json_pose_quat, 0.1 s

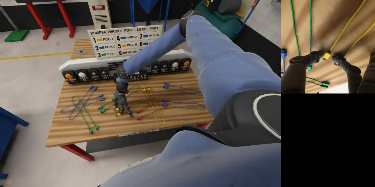R 652 -150 883, 2 25 -97, -95 -30 -10, 76, tips 0 -24 177, 15 126 155, -15 23 178. Base. Head -30 53. Camera 122 -45 1750, 52 -30 -80, -51 -86 0
{"arm": {"position": [0.652, -0.150, 0.883], "rotation": [0.106, -0.802, 0.584, 0.065], "gripper": 0.076, "thumb": [0.000, -0.024, 0.177], "index": [0.015, 0.126, 0.155], "middle": [-0.015, 0.023, 0.178]}, "base": [0.000, 0.000, 0.000], "head": [-0.532, 0.918]}

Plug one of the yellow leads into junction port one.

{"arm": {"position": [0.652, -0.150, 0.878], "rotation": [0.107, -0.802, 0.584, 0.064]}}
